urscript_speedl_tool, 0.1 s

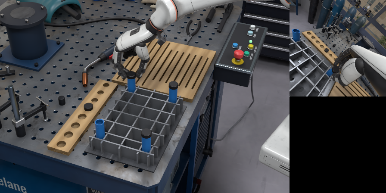R -49 997 1354, 1 100 0, -99 1 15, 28, tips 21 40 176, 34 91 178, 8 87 177, -15 61 79, -31 60 72. Base. Camera 1129, 0 63 77, 100 0 0

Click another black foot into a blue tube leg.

speedl(in_tool([0.000, 0.000, 0.000, 0.00, 0.00, 0.00]), a=5)
rq_move(181)
set_thumb([0.000, -0.039, 0.000])
set_index([0.000, 0.041, 0.000])
set_middle([0.000, 0.061, 0.005])
set_ring([0.002, -0.008, 0.012])
set_little([-0.004, -0.019, 0.023])
set_base([0.000, 0.000, 0.00])
